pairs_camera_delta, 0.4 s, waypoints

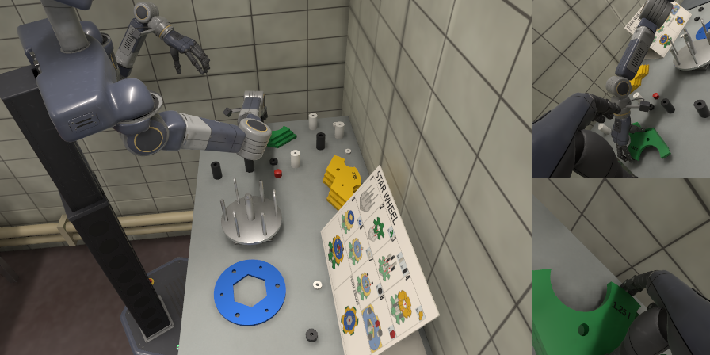R -37 -191 1557, 18 70 69, -16 -67 72, 96, tips 15 -12 123, 23 106 124, 6 106 125, -10 40 66, -21 39 60. L -268 -377 1377, 25 77 59, -83 -14 54, 96, tips 15 12 123, 21 -106 124, 4 -106 125, -13 -107 122, -28 -104 102. Base. Camera 974, -7 -72 -69

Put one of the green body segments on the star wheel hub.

R: position x=+0 y=+0 z=+0 grip=-14 thumb thumb_x=+0 thumb_y=+5 thumb_z=+1 index index_x=+0 index_y=-4 index_z=+2 middle middle_x=+0 middle_y=-8 middle_z=+0 ring ring_x=+0 ring_y=+0 ring_z=+0 little little_x=+0 little_y=+0 little_z=+0 | L: position x=+0 y=+0 z=+0 | base forward=+0 left=+0 turn_left=+0.0
